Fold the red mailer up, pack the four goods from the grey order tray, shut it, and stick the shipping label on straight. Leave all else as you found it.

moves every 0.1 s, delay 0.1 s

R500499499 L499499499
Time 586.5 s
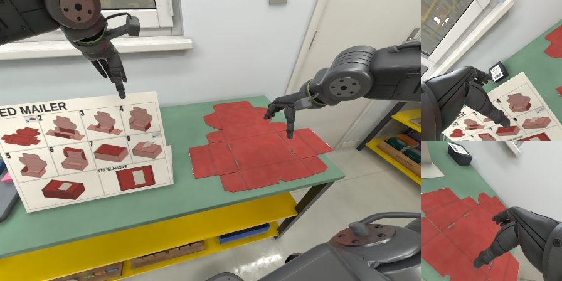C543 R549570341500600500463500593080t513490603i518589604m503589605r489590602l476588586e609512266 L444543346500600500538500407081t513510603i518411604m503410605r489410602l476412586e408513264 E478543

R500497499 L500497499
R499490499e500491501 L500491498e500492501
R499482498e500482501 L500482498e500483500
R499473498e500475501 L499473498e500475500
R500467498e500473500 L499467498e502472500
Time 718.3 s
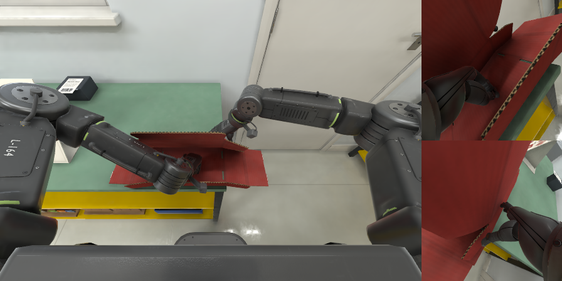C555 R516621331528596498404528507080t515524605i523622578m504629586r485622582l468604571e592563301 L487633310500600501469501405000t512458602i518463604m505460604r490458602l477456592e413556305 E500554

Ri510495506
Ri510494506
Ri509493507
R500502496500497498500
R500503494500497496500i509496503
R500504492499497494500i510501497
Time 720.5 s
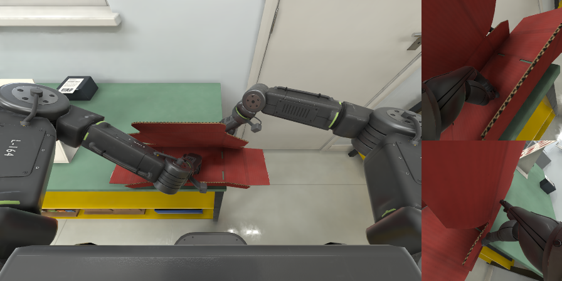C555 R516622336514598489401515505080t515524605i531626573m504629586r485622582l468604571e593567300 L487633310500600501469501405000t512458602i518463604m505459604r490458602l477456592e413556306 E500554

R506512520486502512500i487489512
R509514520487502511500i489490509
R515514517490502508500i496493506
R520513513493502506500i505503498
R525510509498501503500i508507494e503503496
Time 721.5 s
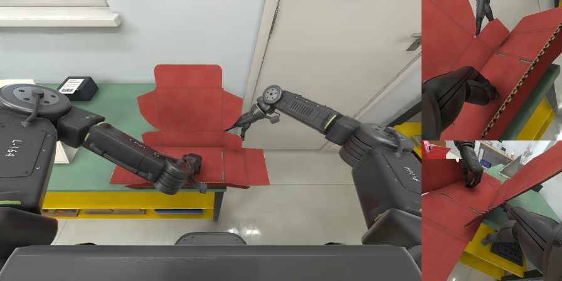C555 R530631346494596471400496507080t515524605i524622579m504629586r485622582l468604571e592576297 L487634310500600501469501405000t512458602i518463604m505460604r490458602l477456592e414557306 E500554

R530503501508499495500i499499501
R529502501508499495500
R525501501508499495500
R520501501506499496500
R512501501504499497500e506494497
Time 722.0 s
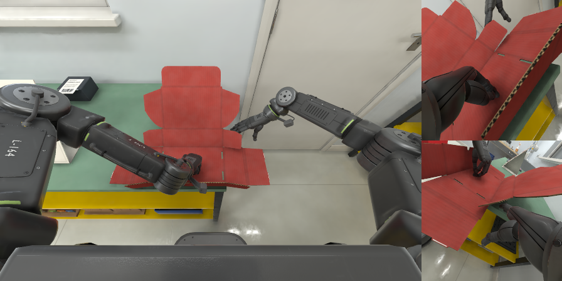C555 R543632347500598482400501506080t515524605i523620581m504629586r485622582l468604571e600574292 L487634310500600501469501405000t512458602i518463604m505460604r490458602l477456592e413557306 E500554

hold
R501500500
hold
hold
hold
hold
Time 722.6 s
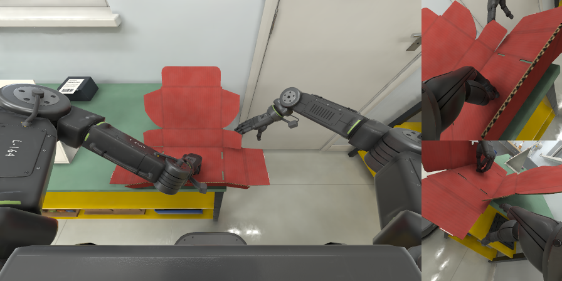C555 R546633347503599486400503505080t515524605i523620581m504629586r485622582l468604571e601573291 L487634310500600501469501405000t512458602i518463604m505460604r490458602l477456592e413557306 E500554

R499500500
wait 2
R499500496500500501500
R499499491500501501500
R499497484501502502500
R498494479502503501500
R495490477503504499500
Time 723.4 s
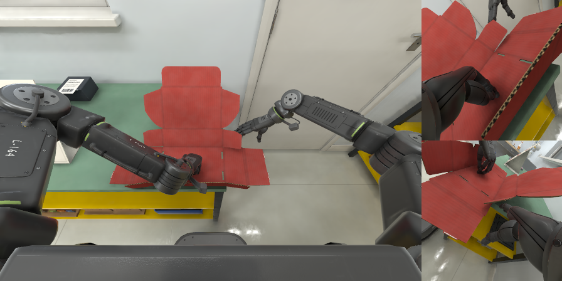C555 R546632344501599486400502506080t515524605i523620581m504629586r485622582l468604571e603573289 L487634310500600501469501405000t512458602i518463604m505460604r490458602l477456592e414557306 E500554

R493487478504505497500
R490486478505507496500
R487487479505508496500
R485488479504509496500
R484489480504509496500
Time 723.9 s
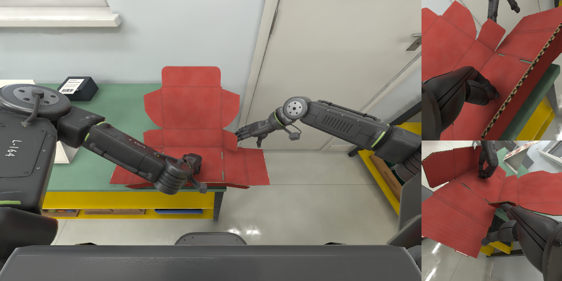C555 R543627335505600493401506516080t515524605i522620581m504629586r485622582l468604571e611569283 L487634311500600501469501405000t512458602i518463604m505460604r490458602l477456592e413557306 E500554

R483491480504510496500
R482492481503510496500
R480495482501510496500
R478497483500511496500i502500500e495497508
R478500483499511496500m500500499
